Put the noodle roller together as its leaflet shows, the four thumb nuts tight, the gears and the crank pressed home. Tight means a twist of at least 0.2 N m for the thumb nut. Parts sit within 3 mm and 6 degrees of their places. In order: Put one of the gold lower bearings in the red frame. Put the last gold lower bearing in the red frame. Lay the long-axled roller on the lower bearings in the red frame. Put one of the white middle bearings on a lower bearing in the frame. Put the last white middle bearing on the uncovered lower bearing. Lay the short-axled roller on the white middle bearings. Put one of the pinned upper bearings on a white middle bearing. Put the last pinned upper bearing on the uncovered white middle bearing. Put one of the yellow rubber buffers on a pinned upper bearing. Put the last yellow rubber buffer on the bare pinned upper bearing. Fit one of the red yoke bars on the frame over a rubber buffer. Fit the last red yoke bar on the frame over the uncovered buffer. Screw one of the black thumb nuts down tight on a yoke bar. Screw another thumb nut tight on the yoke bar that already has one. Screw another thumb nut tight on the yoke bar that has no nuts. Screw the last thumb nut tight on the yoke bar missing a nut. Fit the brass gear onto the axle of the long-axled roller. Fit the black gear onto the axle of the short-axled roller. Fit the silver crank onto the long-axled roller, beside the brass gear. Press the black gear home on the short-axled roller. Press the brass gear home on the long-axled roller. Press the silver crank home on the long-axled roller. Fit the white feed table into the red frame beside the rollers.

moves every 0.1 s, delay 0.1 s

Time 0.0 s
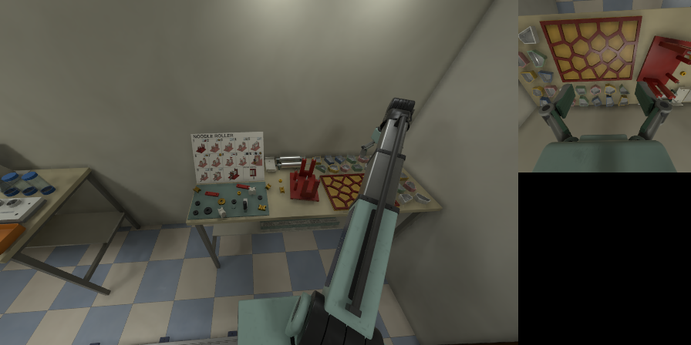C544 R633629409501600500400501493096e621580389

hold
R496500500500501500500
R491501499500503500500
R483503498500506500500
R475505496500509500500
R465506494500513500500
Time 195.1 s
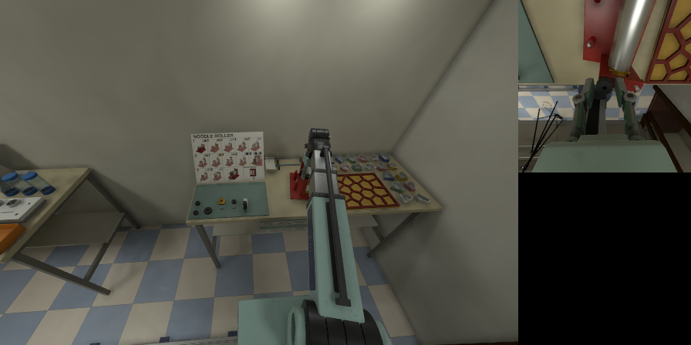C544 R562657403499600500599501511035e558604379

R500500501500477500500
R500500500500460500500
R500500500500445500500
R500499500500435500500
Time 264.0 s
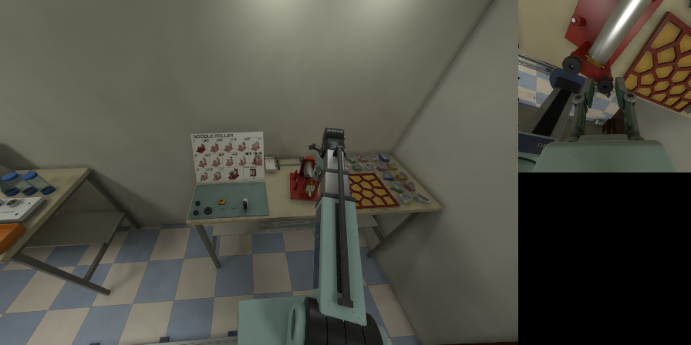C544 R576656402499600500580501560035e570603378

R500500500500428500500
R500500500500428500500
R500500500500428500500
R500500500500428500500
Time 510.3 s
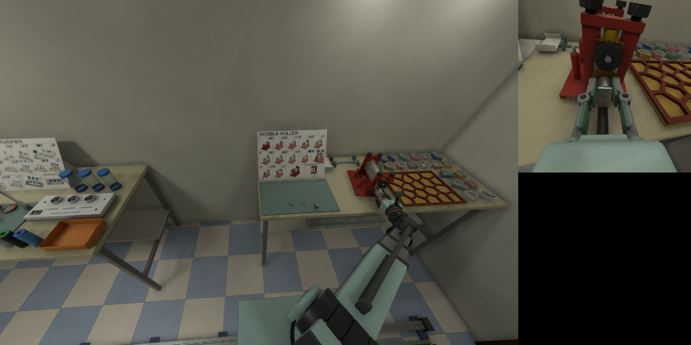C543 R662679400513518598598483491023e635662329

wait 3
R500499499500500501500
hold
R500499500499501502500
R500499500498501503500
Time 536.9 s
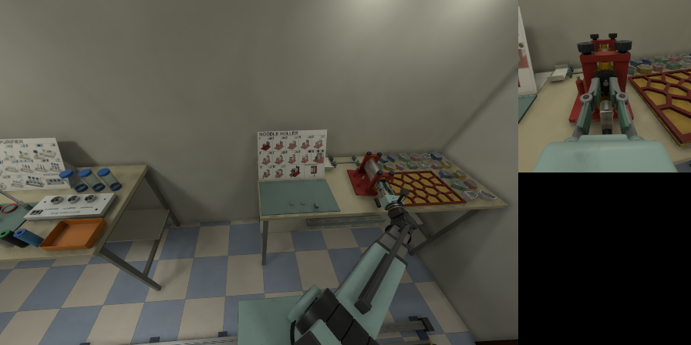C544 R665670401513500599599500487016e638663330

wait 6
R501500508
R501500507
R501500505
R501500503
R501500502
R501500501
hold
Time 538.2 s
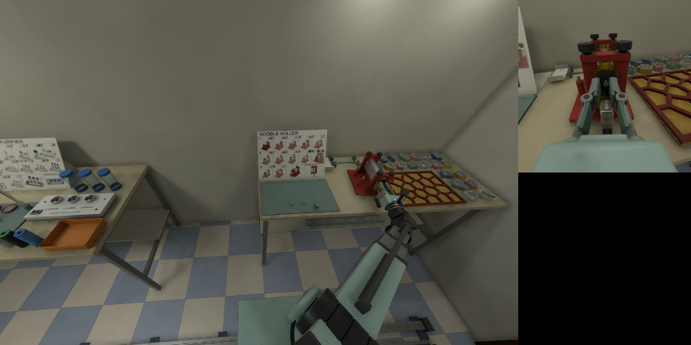C543 R663669404512500599599500488015e636662332

R500500501
hold
hold
R500500501500501500536
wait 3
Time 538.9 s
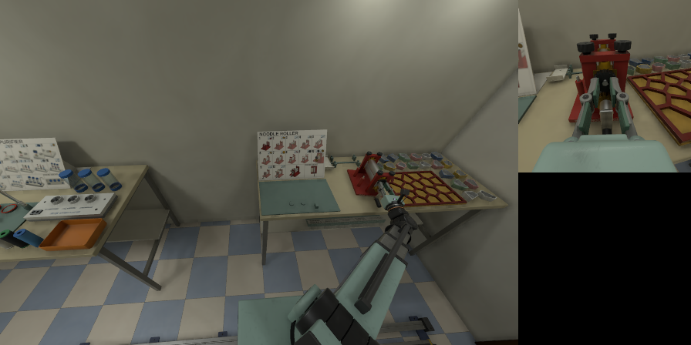C543 R663669404513500599599500487024e636662332

hold
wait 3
R500500501
hold
R501500503
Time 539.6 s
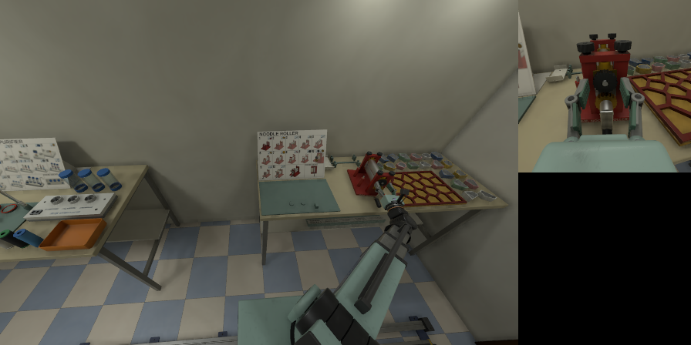C543 R663669404513500599599500487052e636662332

R501500504
R501500505
R502500506
R502500506
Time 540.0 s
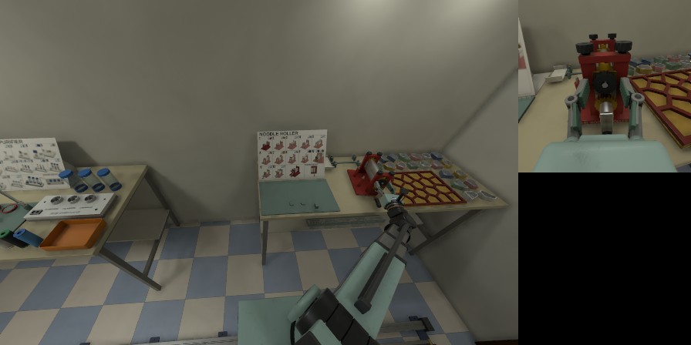C543 R663669405513500599599500487052e636662334

R502500506
R502500504
R501500503
hold
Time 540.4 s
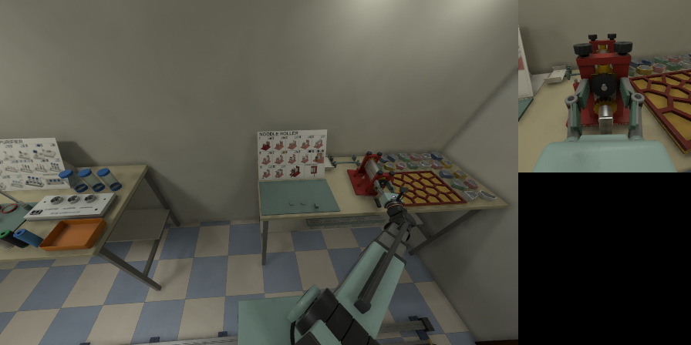C543 R664669407513500599599500487052e637662335

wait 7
R499500500
hold
hold
hold
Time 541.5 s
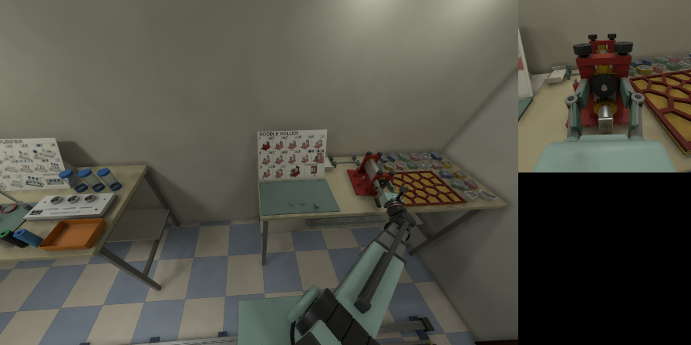C543 R664669407513500599599500487052e637662335

R500500500500500500476
hold
hold
hold
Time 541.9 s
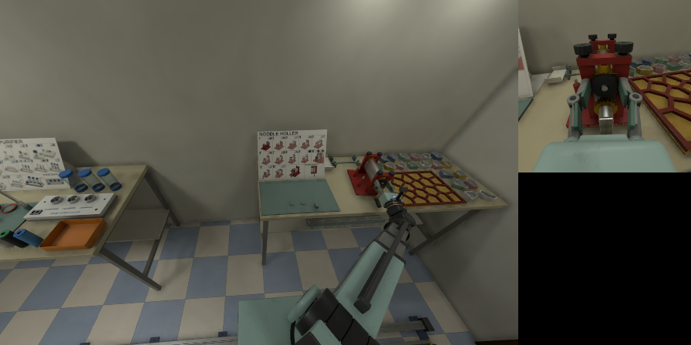C543 R664669407513500599599500487040e637662335

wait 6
R501500501
hold
R501500502
R500500503
R500500504
R500500505
R501500506
hold
hold
R501500507
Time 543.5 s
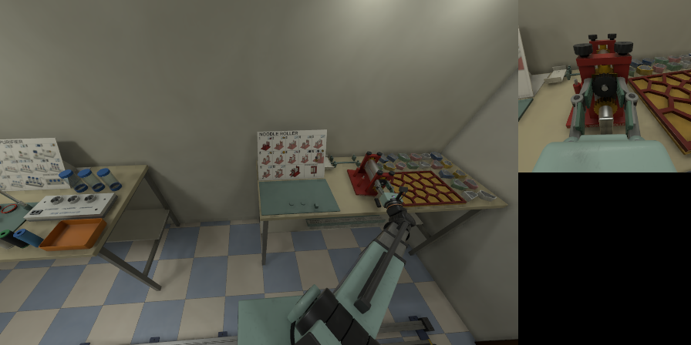C543 R664669408512500599599500488039e637662336

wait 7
R500500507
hold
R500500506
R500500505
R500500504
R500500503
R500500502
R499500500
R499501499
R499501498
R499500497
R499500496
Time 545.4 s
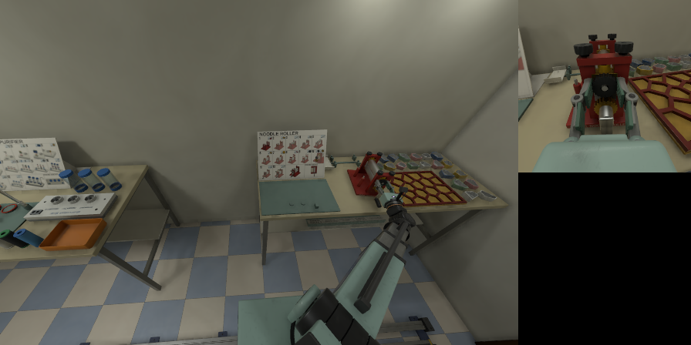C543 R664669407513500599599500487039e637662335

hold
hold
R500500498
R500500498
hold
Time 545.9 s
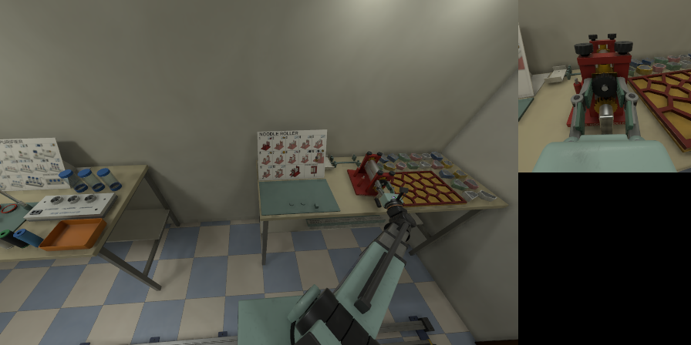C543 R664669406513500599599500487039e636662335

hold
hold
hold
hold
hold
R500500498
hold
hold
R500500497
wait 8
R499501498
hold
R499501500
hold
R500501501
R500501502
R500501503
hold
hold
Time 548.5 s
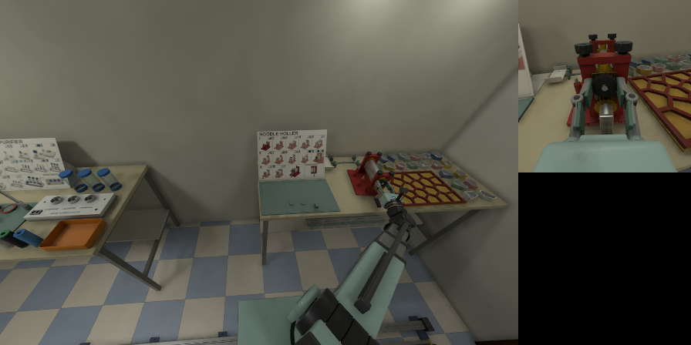C543 R663669406513500599599500487039e636662335

R500501503500499500515
hold
hold
hold
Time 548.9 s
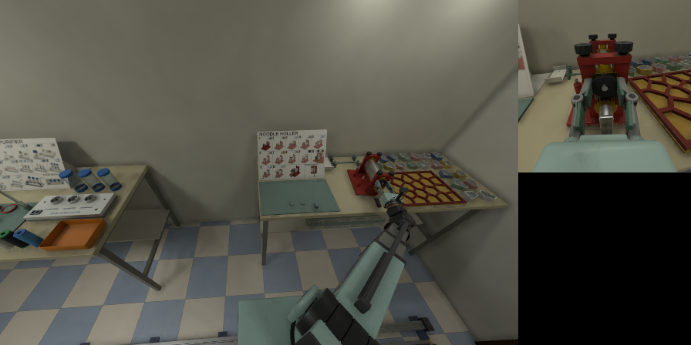C543 R663669407512500599599500488043e637662335

hold
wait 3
R500501499
R500503498
R500506496
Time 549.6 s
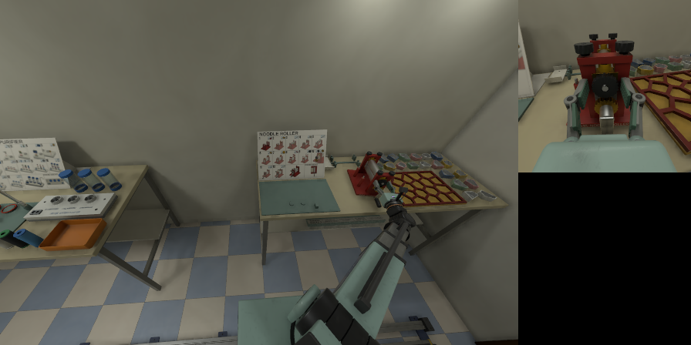C543 R663670407512500599599500488054e637662335

R500508496
R499511496
R499513497
R499515498
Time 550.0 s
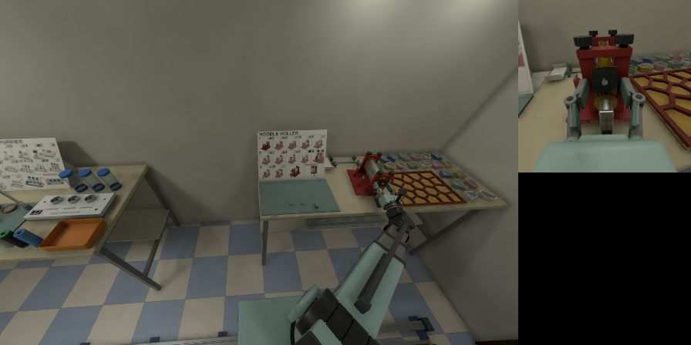C543 R663673406512500599599500488054e637665334

R500516498
R500516498
R500514498
R500511499
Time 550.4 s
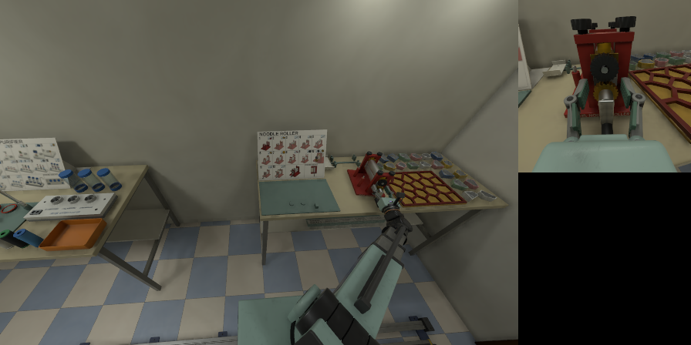C543 R663678405512500599599500488054e637669334

R499508499
R499505500
hold
hold
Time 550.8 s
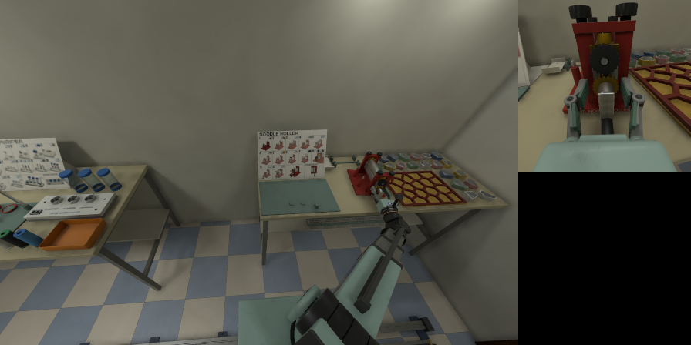C543 R663680405512500599599500488054e637671334

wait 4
R501500500
R501500499
hold
R501500499
R501500499
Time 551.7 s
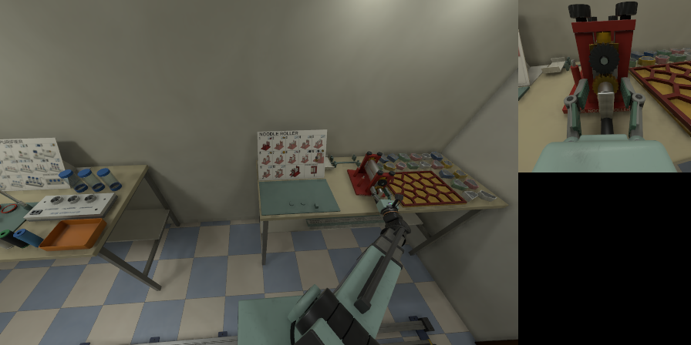C543 R663680405512500599599500488054e637671334

R501500499
R501500499
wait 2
R500500500500500500474
hold
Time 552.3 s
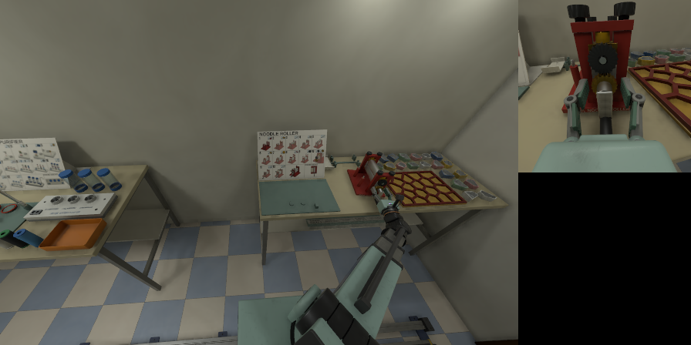C543 R663680404512500599599500488054e637671333

hold
hold
hold
hold
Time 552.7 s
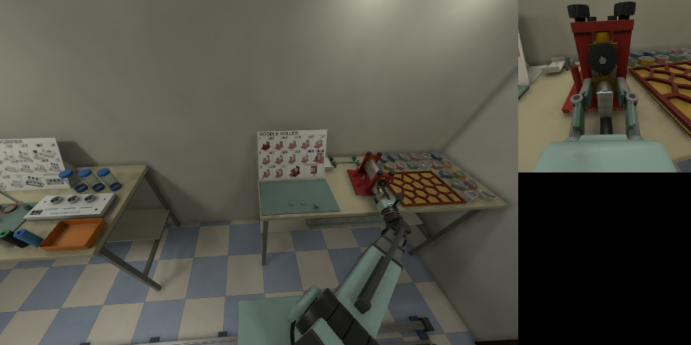C543 R663680404512500599599500488039e637671333

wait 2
R500499499
R500499498
R500499497
R499499497
R499499496
R499499496
